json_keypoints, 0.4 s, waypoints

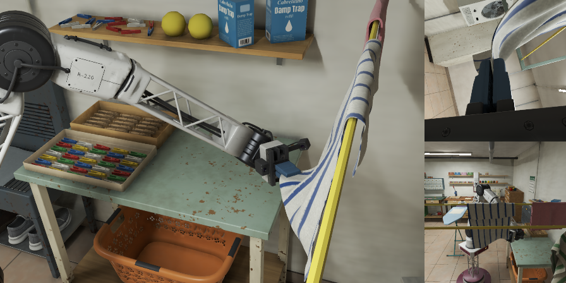R 803 -230 1201, -1 -98 19, 0 19 98, 2. Camera 328 -921 1830, 32 78 -54, 91 -40 -4
{"arm": {"points": [804.4, -112.1, 1178.8, 803.2, -232.1, 1190.4, 803.2, -228.0, 1212.0]}}

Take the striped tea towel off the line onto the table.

{"arm": {"points": [801.7, -63.3, 1113.1, 805.7, -174.3, 1066.7, 805.8, -180.5, 1085.8]}}
